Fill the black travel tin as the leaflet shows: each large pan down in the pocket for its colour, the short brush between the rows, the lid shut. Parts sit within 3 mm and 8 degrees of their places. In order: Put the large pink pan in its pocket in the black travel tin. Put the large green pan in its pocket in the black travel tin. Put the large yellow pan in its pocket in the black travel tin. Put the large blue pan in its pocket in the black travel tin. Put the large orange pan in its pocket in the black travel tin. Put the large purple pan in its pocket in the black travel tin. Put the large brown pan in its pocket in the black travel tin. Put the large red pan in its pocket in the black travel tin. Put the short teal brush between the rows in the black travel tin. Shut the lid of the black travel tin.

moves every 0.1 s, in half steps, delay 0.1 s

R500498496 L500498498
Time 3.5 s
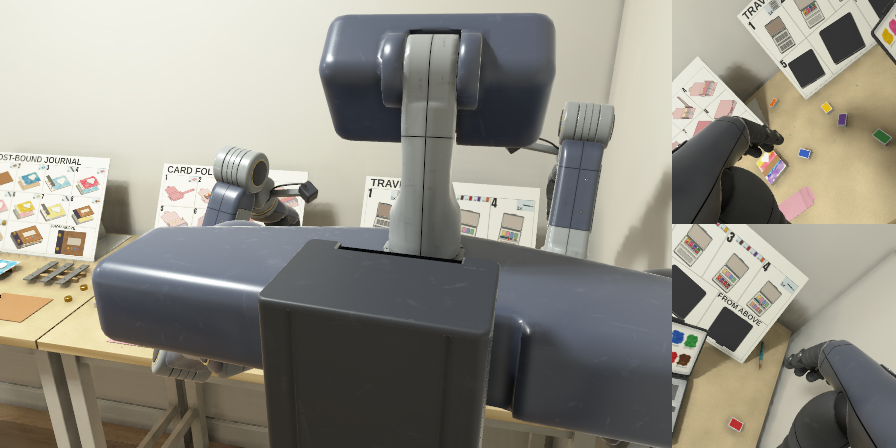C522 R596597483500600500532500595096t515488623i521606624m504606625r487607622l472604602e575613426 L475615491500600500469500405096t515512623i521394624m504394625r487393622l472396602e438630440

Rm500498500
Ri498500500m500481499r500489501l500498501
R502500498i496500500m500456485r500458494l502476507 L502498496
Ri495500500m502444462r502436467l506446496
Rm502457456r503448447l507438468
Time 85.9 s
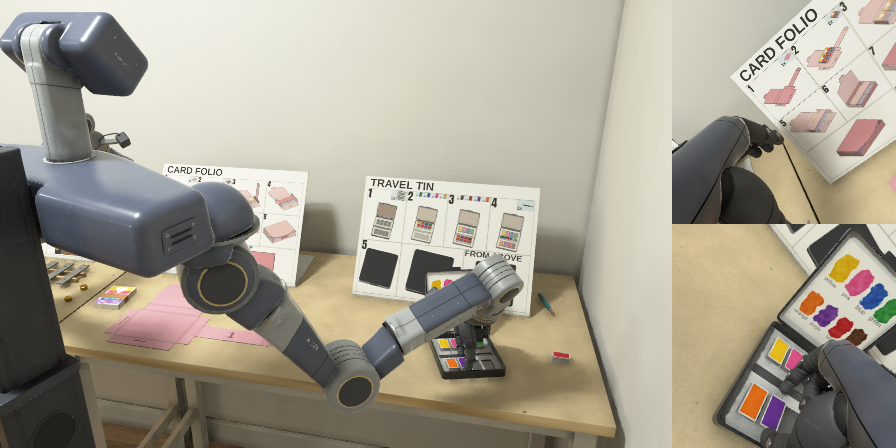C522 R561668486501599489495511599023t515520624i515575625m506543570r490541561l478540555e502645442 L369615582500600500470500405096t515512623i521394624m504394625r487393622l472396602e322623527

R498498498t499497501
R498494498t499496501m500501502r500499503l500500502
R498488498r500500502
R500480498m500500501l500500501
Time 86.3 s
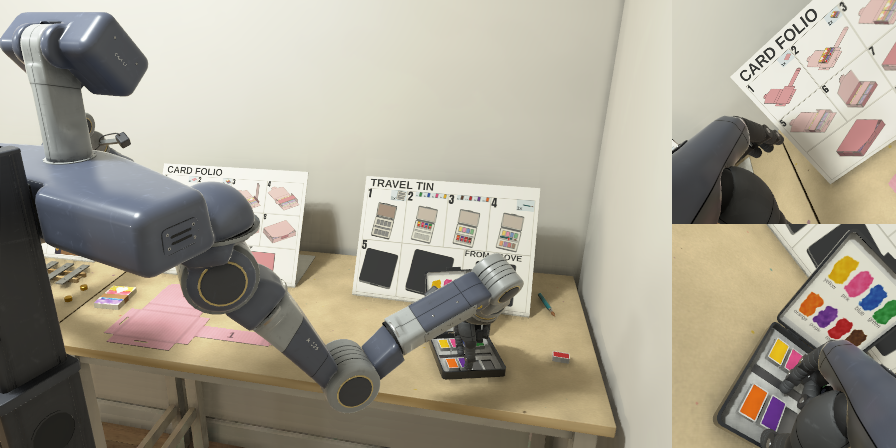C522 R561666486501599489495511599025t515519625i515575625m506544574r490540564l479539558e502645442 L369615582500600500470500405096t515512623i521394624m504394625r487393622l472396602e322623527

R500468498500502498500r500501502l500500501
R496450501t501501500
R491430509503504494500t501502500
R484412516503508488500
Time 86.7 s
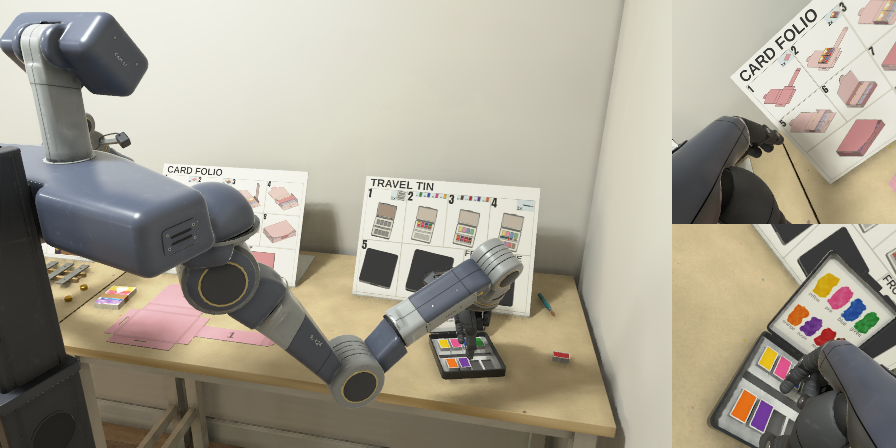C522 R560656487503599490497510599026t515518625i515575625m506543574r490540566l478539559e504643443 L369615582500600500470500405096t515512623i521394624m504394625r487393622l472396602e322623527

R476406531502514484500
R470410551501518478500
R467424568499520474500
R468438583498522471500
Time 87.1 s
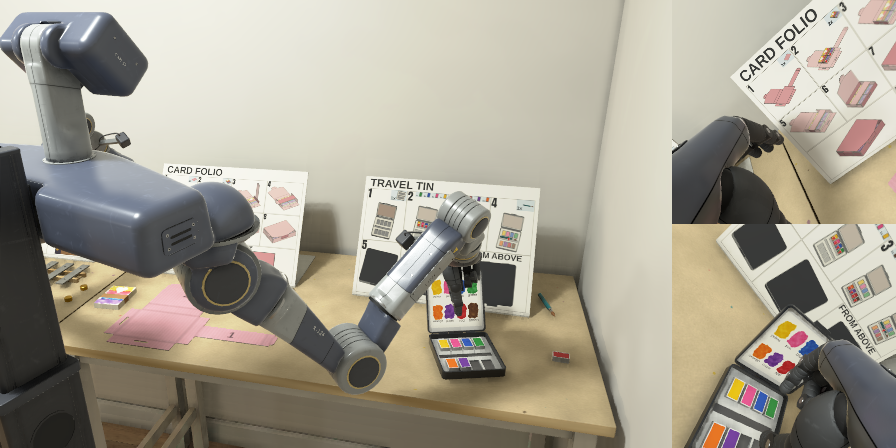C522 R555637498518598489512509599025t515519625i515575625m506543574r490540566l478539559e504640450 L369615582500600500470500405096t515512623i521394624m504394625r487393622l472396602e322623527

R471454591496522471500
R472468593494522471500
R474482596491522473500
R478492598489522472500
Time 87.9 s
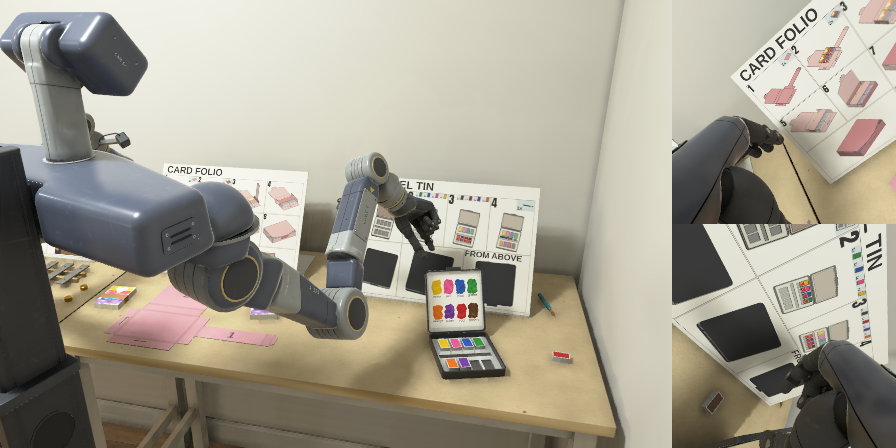C522 R548632538550579464548509587025t515519625i515575625m506543574r490540566l478539559e497631471 L369615582500600500470500405096t515512623i521394624m504394625r487393622l472396602e322623527

R520564531492518471500
R528580501493516473500
R533588478495512477500
R535584464498508484500
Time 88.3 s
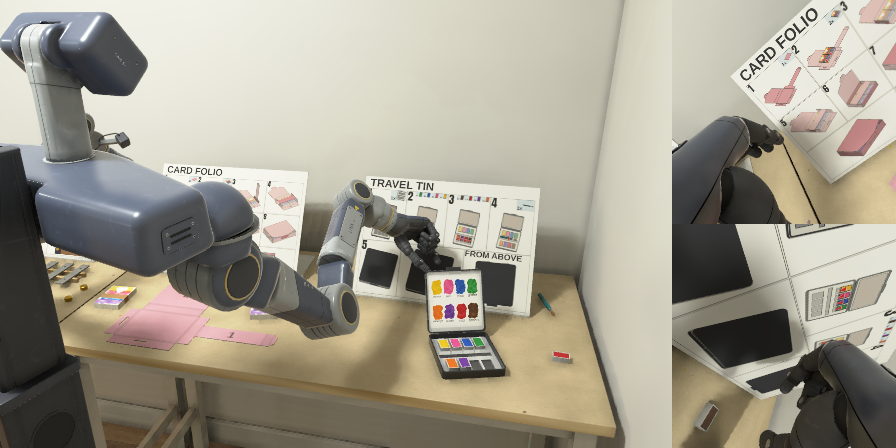C522 R553647540559565453560503580025t515519625i515575625m506543574r490540566l478539559e494635470 L369615582500600500470500405096t515512623i521394624m504394625r487393622l472396602e322623527

R529574461499504490500
R524562469501502494500
R519548480
R514532486
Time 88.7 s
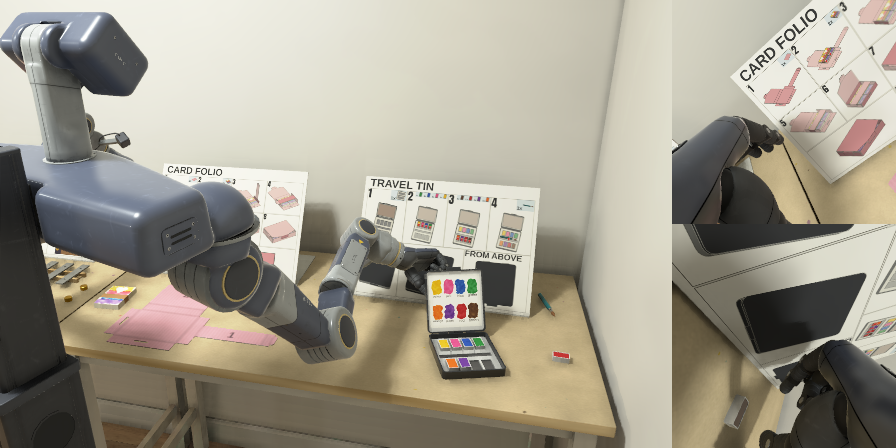C522 R559661534562562452562500579025t515519625i515575625m506543574r490540566l478539559e493641463 L369615582500600500470500405096t515512623i521394624m504394625r487393622l472396602e322623527

R507518491
hold
hold
hold
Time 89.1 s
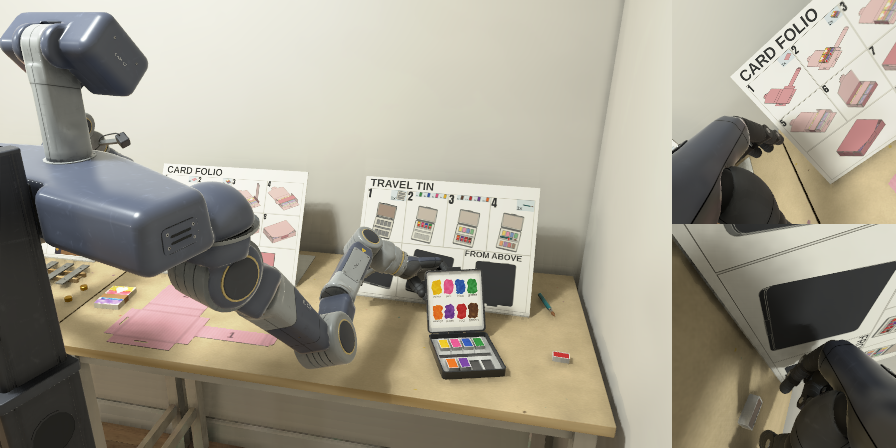C522 R560664533562562452562500579025t515519625i515575625m506543574r490540566l478539559e493641462 L369615582500600500470500405096t515512623i521394624m504394625r487393622l472396602e322623527

R498496502
R496492503500502500500
R496496501
R500504500
hold
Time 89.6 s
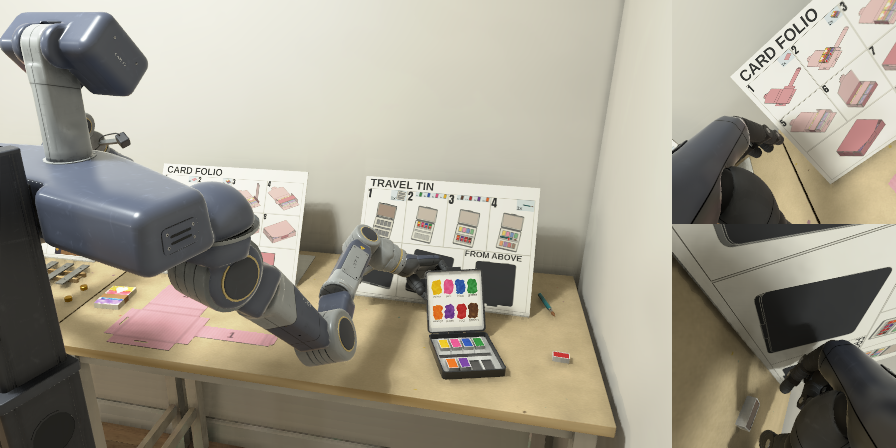C522 R559663534561562451562500578025t515519625i515575625m506543574r490540566l478539559e493641463 L369615582500600500470500405096t515512623i521394624m504394625r487393622l472396602e322623527

hold
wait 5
Lm500501500
Li498500500m500515500r500508501l500501501
Li496500500m500547485r500538496l502520507
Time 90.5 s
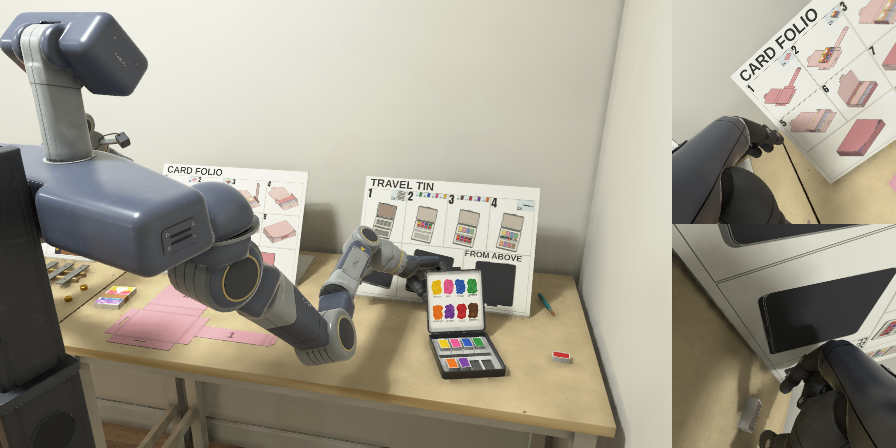C522 R559664534561562451562500578025t515519625i515575625m506543574r490540566l478539559e493641463 L369615582500600500470500405096t515512623i521394624m504394625r487393622l472396602e322623527

Li495500500m501556465r502563471l505552499
Lm502543453r502555450l507563472
Li498500500m502519463r502529451l505543452
Lr501506472
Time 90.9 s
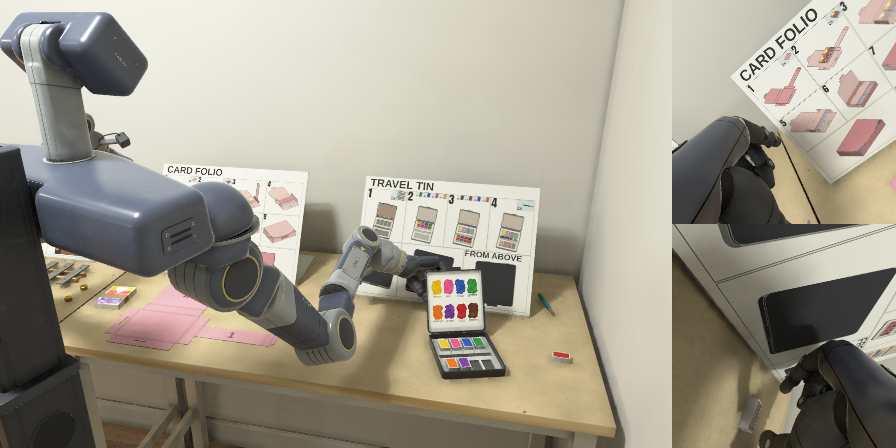C522 R559664534561562451562500578025t515519625i515575625m506543574r490540566l478539559e493641463 L369615582500600500470500405073t515512623i516396624m505454586r489459585l478456591e322623527

Ll500500481
Lr501499497
R497498496 Lr500500498l501500498
R486494496 Lr500500499
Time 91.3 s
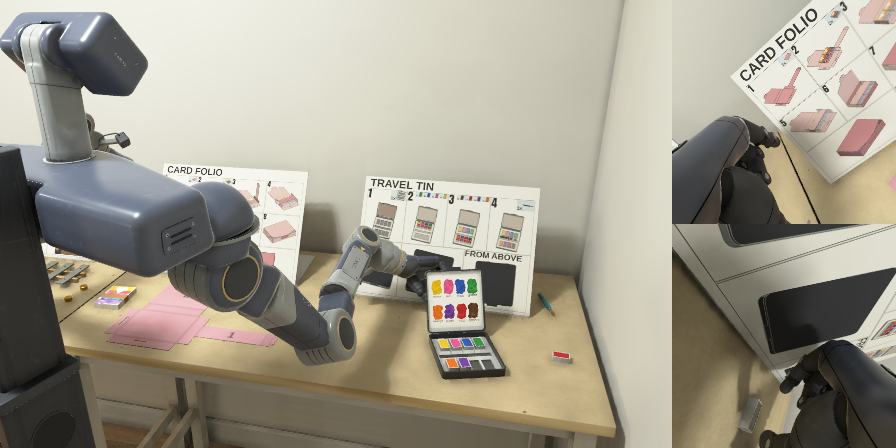C522 R559664534561562451562500578025t515519625i515575625m506543574r490540566l478539559e493641463 L369615582500600500470500405072t515512623i516395624m506457575r490460567l478461561e322623527

R470488496502500500500 Lr500500499
R452478494504498500500e493512489
R435470492508494501500
R419464488514490504500
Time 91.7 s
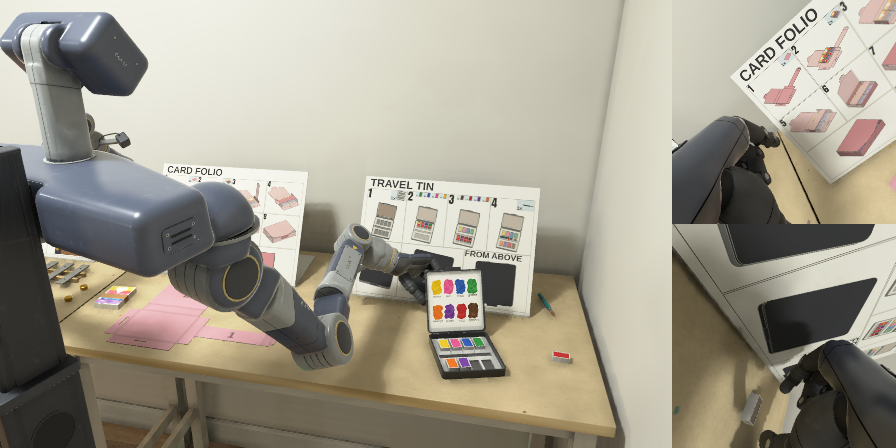C522 R551660534562563454561498579025t515519625i515575625m506543574r490540566l478539559e491644460 L369615582500600500470500405072t515512623i516395624m506457575r490460566l479461560e322623527

R411460487519488506500
R409458485523484509500
R411460487525480511500
R417464488525478513500
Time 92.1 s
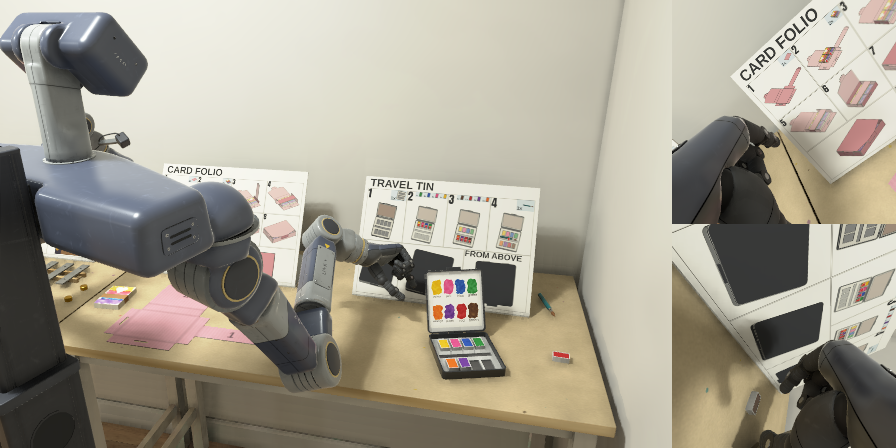C522 R532652532563572472552488584025t515519625i515575625m506543574r490540566l478539559e484651453 L369615582500600500470500405072t515512623i516395624m506457575r490460566l479461560e322623527

R421466490525478513500
R425468491525478513500
R431470491525478513500
R435472490522476515500
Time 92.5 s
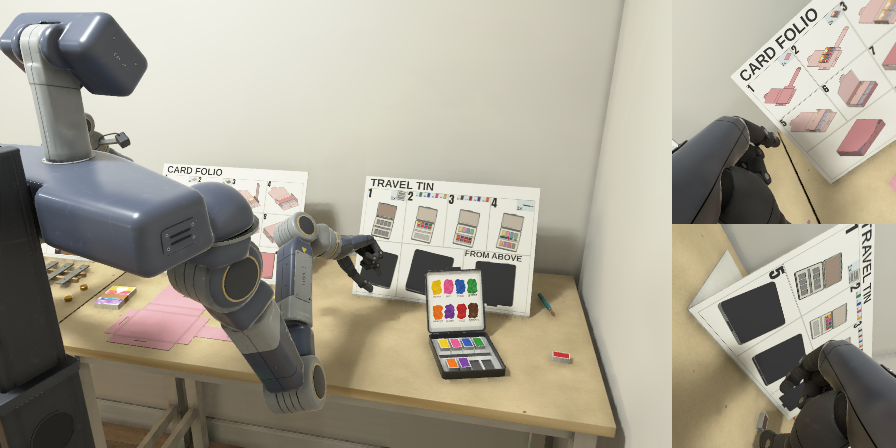C522 R514645531558581497539476589025t515519625i515575625m506543574r490540566l478539559e478656446 L369615582500600500470500405072t515512623i516395624m506457575r490460566l479461560e322623527

R437474488522476515500
R439472486522476515500
R439470488522474517500
R439470488520474517500
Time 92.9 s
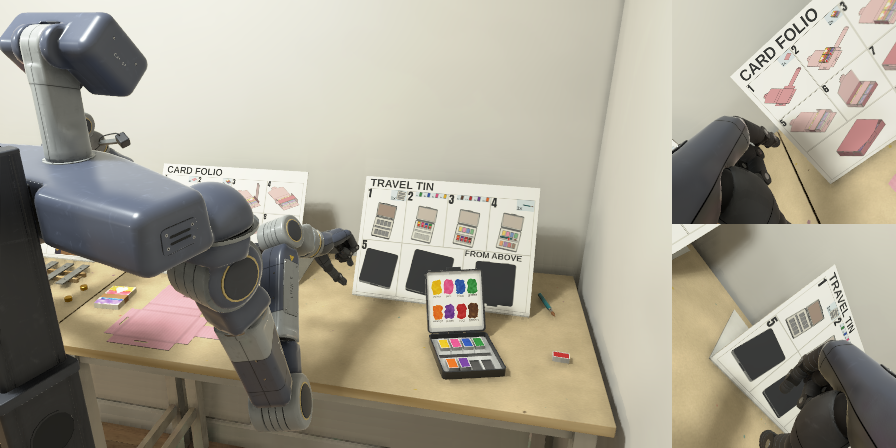C522 R499639529547586521525464590025t515519625i515575625m506543574r490540566l478539559e473659439 L369615582500600500470500405072t515512623i516395624m506457575r490460566l479461560e322623527

R439472486520474517500
R437470486518474516500
R435470488518474516500
R431470489518472518500
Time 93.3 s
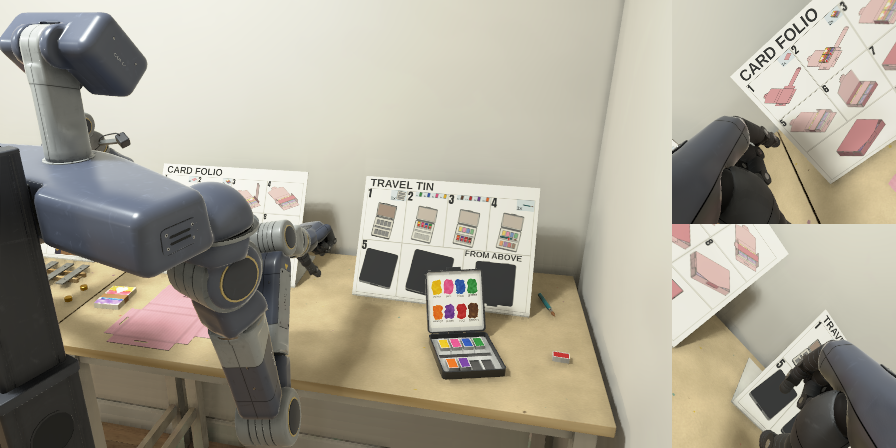C522 R485632528530586542512453587025t515519625i515575625m506543574r490540566l478539559e469661434 L369615582500600500470500405072t515512623i516395624m506457575r490460566l479461560e322623527

R427468491516472518500
R420462492516472516500
R416462492514476516500
R419466490510480513500
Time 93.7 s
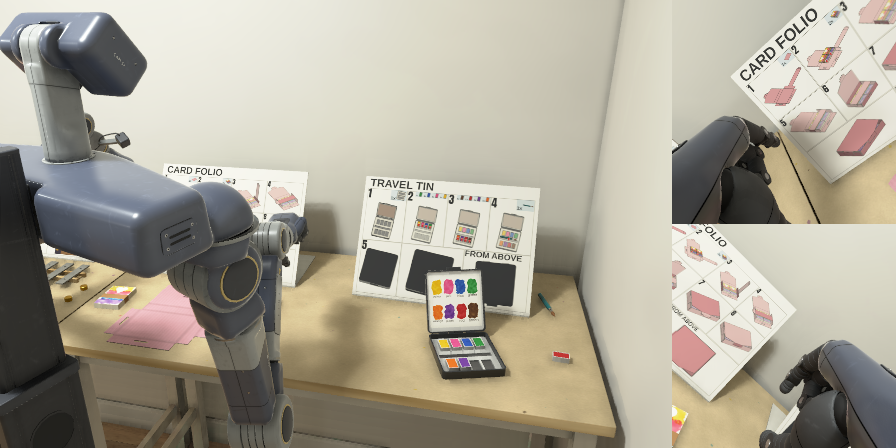C522 R467624527509582557501443582025t515519625i515575625m506543574r490540566l478539559e467661433 L369615582500600500470500405072t515512623i516395624m506457575r490460566l479461560e322623527

R429472491507486509500
R444478493505492505500
R460482495504496502500
R472488495
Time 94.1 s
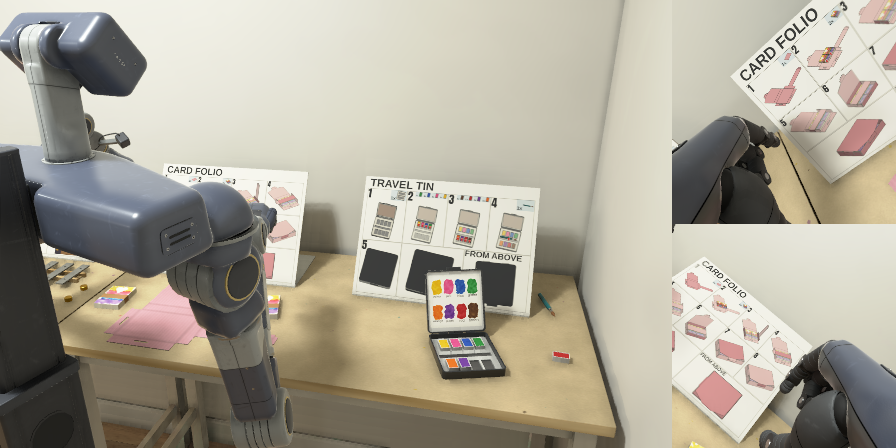C522 R452619526499579561497439579025t515519625i515575625m506543574r490540566l478539559e468660436 L369615582500600500470500405072t515512623i516395624m506457575r490460566l479461560e322623527

R484492496
R492496497
hold
hold
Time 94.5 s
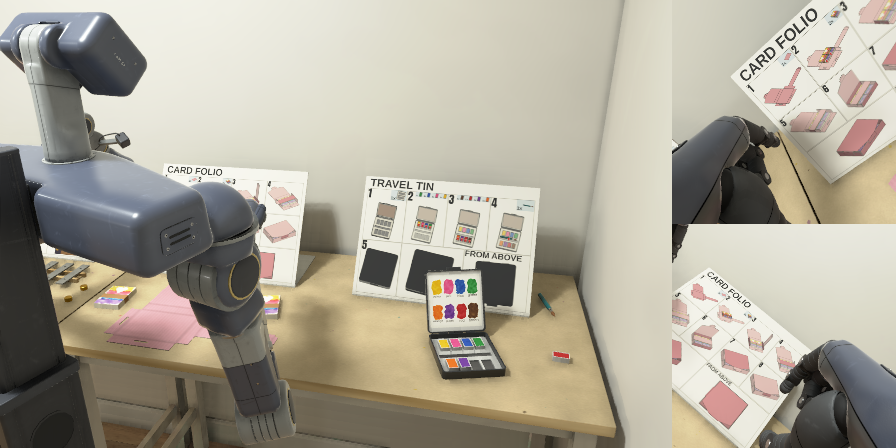C522 R449617525499579561497439579025t515519625i515575625m506543574r490540566l478539559e468660438 L369615582500600500470500405072t515512623i516395624m506457575r490460566l479461560e322623527

hold
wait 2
R500492498e508492501 L500492498e500494500
R500482498e508480501 L500482498e500482500
R502470496e502470498 L500470496e500470500
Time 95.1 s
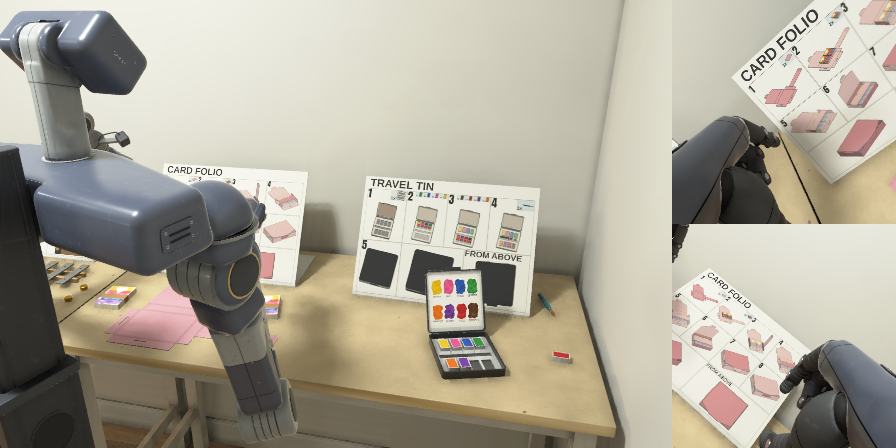C522 R449616526499579561497439579025t515519625i515575625m506543574r490540566l478539559e470658438 L369613582500600500470500405072t515512623i516395624m506457575r490460566l479461560e322621527

R500460496e502462502 L500458496e500462502
R500450496e506456513 L500448496e501454506
R500448498e508454517 L500448496e501452506
R502454498e503458506 L500456498e500456502
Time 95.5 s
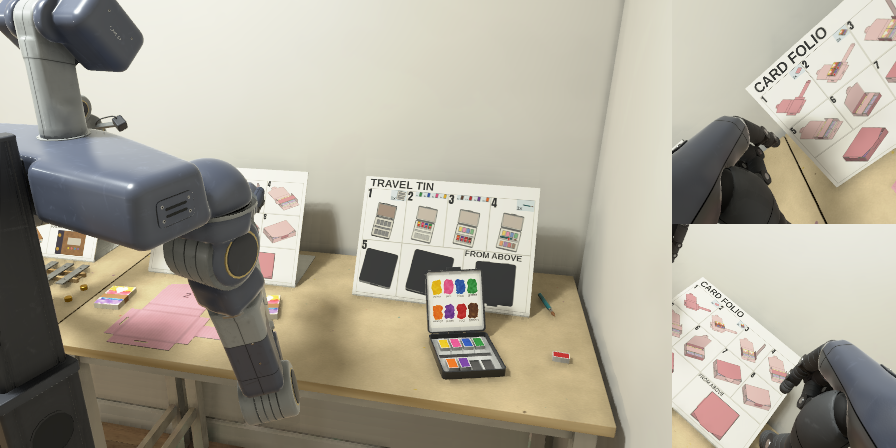C522 R449605525499579561497439579025t515519625i515575625m506543574r490540566l478539559e471649441 L369603582500600500470500405072t515512623i516395624m506457575r490460566l479461560e322611528

R500460498e500460500 L500460498e500460500
R500460496e500460500 L500458496e502460500
R500458496e502460500 L500456496e502460502
R500460496e499460496 L500460496e500462500
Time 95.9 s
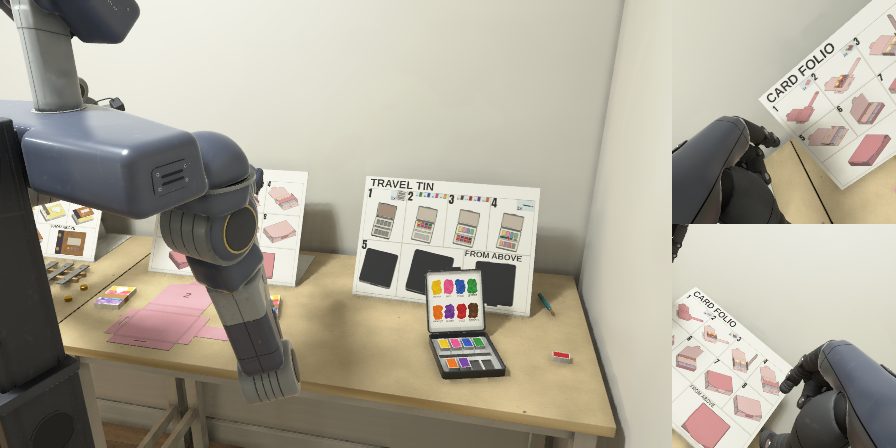C522 R449596525499579561497439579025t515519625i515575625m506543574r490540566l478539559e471640441 L369594582500600500470500405072t515512623i516395624m506457575r490460566l479461560e322602528

R500460498e499460496 L500460498e500462498
R500456498e500458500 L500456498e500458500
R500454496e502456502 L502454496e500456502
R500456496e502458502 L502456496e500456502
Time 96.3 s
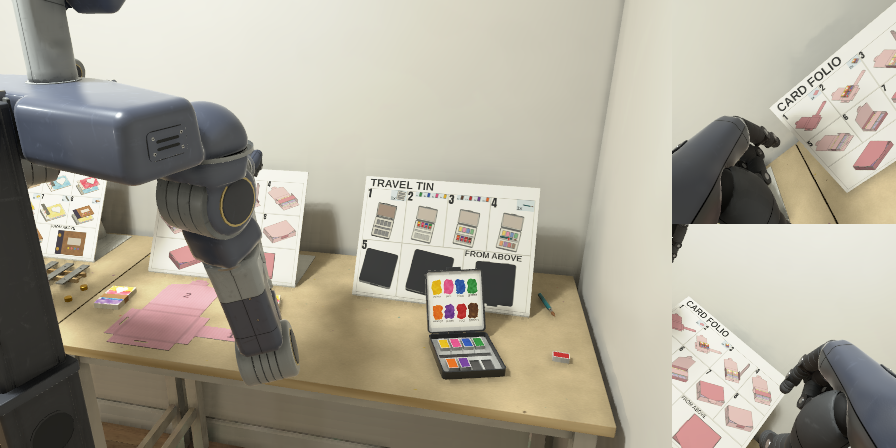C522 R449587525499579561497439579025t515519625i515575625m506543574r490540566l478539559e471630441 L369584582500600500470500405072t515512623i516395624m506457575r490460566l479461560e322593528

R500460496e500460500 L500458496e500460500
R500462498e499462496 L500460498e500462500
R500460498e499460496 L500460498e502462500
R502464496e495462489 L500464496e500464496
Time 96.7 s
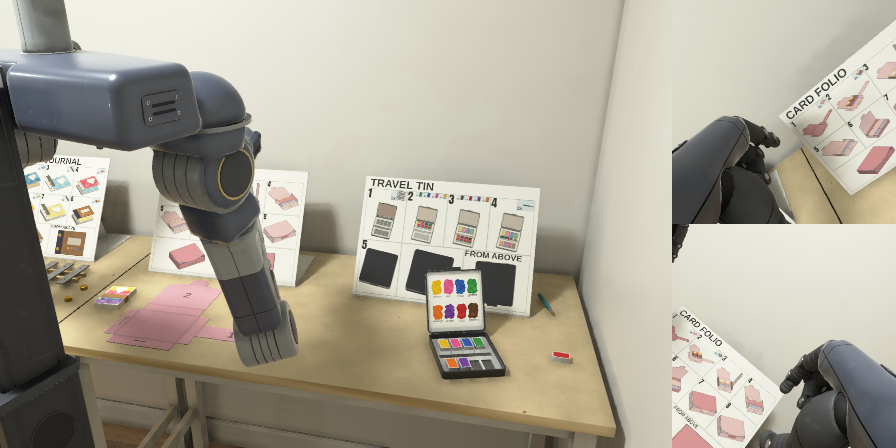C522 R449578526499579561497439579025t515519625i515575625m506543574r490540566l478539559e471621440 L369576582500600500470500405072t515512623i516395624m506457575r490460566l479461560e322584528

R502474496e490468481 L500472496e501472494
R500484496e492482487 L500484496e500484496
Re498494498
hold
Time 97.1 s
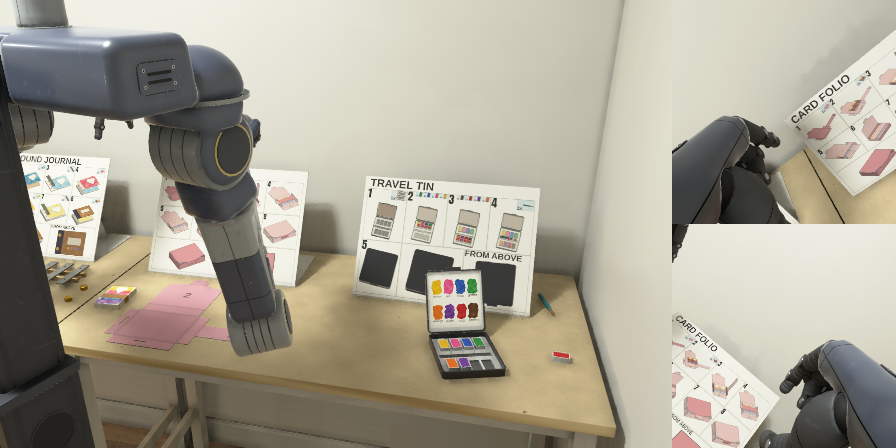C522 R449575525499579561497439579025t515519625i515575625m506543574r490540566l478539559e469617438 L369572582500600500470500405072t515512623i516395624m506457575r490460566l479461560e322580527

hold
hold
hold
B501500498
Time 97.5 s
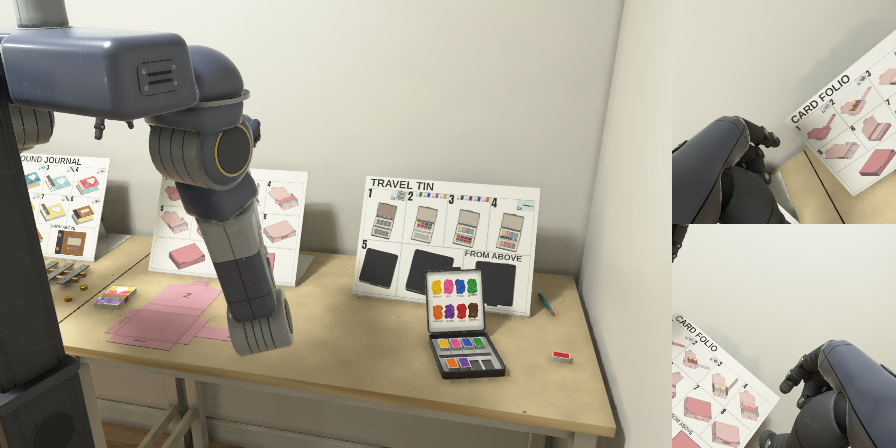C522 R449575526499579561497439579025t515519625i515575625m506543574r490540566l478539559e469617438 L369572582500600500470500405072t515512623i516395624m506457575r490460566l479461560e322580527

B503501491
B506502480
B509503469
B511503460
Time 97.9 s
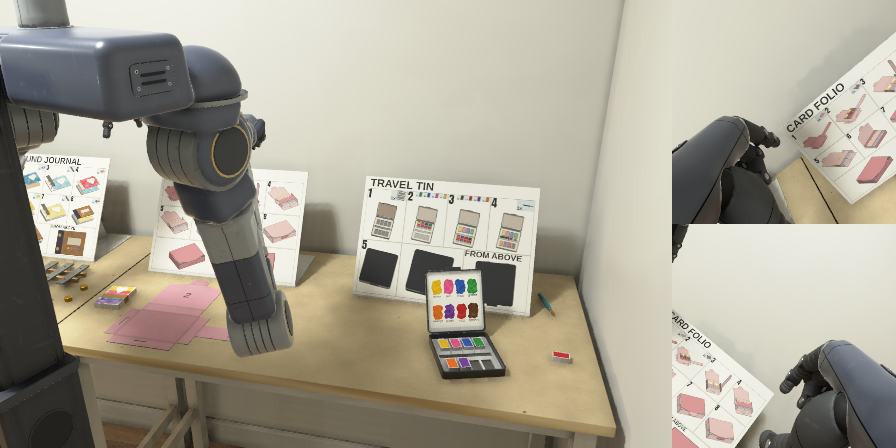C522 R454574525502579561502439579025t515519625i515575625m506543574r490540566l478539559e470617437 L378572586500600500465500406072t515512623i516395624m506457575r490460566l479461560e328580534

B514504451
B517505443
B519506437
B520505431
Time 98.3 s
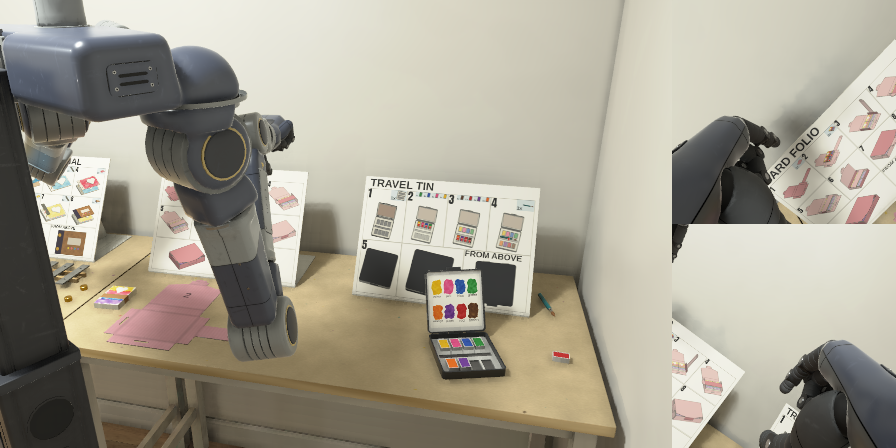C522 R471574522512579560515439578025t515519625i515575625m506543574r490540566l478539559e471617432 L406572595500600500449500414072t515512623i516395624m506457575r490460566l479461560e348580552

B522505427
B523506424
B523506422
B522506422
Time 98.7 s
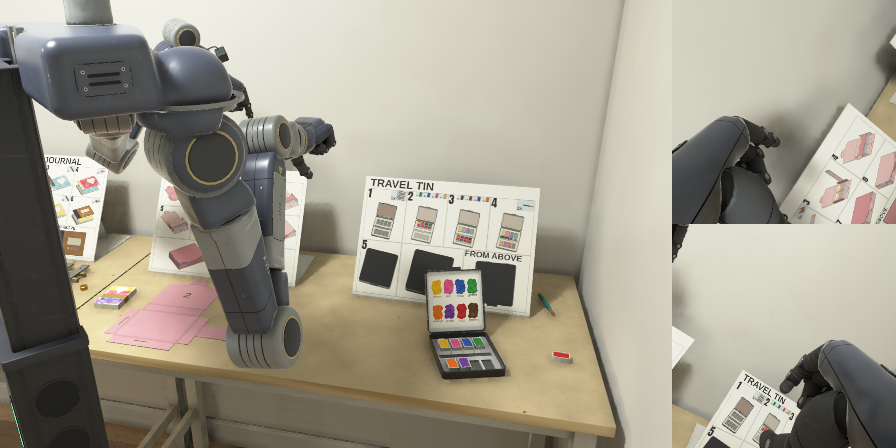C522 R493575513526579555533439572025t515519625i515575625m506543574r490540566l478539559e472617426 L447572600500600500431500428072t515512623i516395624m506457575r490460566l479461560e380580571

B522506424
B522506426
B521506430
B519505436
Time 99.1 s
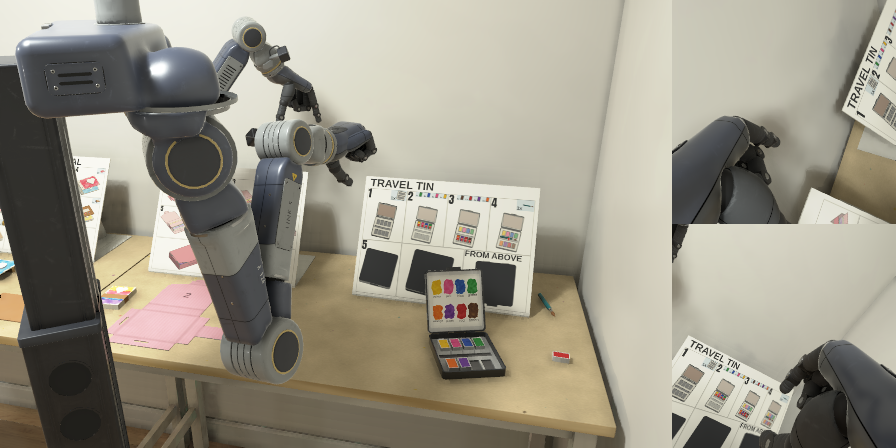C522 R511574500538579548548439563025t515519625i515575625m506543574r490540566l478539559e471617419 L486572595500600500416500445072t515512623i516395624m506457575r490460566l479461560e414580582

B517504443
B514504451
B511504460
B509503469
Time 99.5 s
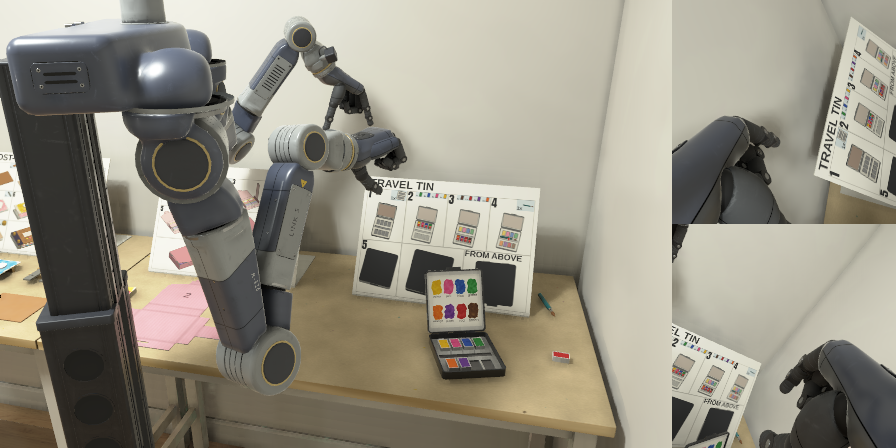C522 R522575489545579542557439555025t515519625i515575625m506543574r490540566l478539559e470617415 L512572586500600500409500459072t515512623i516395624m506457575r490460566l479461560e439580585

B506502479
B503501489
R498500498
hold
